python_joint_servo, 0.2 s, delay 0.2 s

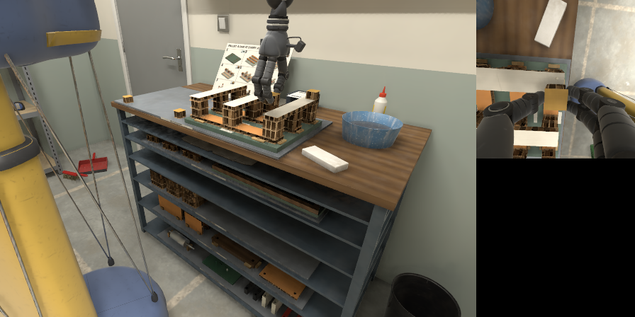R joints 105 107 -117 132 -84 -11 -42, 329 -609 1063, -1 2 -100, -92 39 1, 34, tips 0 -28 176, 15 28 177, -15 28 177. Torso joints 921. Base. Camera -487 -734 1267, 85 24 -46, 28 -96 1
arm.servo_j([1.836, 1.875, -2.036, 2.312, -1.465, -0.187, -0.728])
arm.gripper.move(0.034)
arm.move_thumb(0.000, -0.028, 0.176)
arm.move_index(0.015, 0.028, 0.177)
arm.move_middle(-0.015, 0.028, 0.177)
torso.move(0.921)
base.move(0.000, 0.000, 0.000)

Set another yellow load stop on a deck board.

arm.servo_j([1.707, 1.889, -1.980, 2.283, -1.387, -0.207, -0.789])
arm.gripper.move(0.019)
arm.move_thumb(0.000, -0.008, 0.169)
arm.move_index(0.015, 0.012, 0.172)
arm.move_middle(-0.015, 0.012, 0.172)
base.move(0.000, 0.000, 0.001)
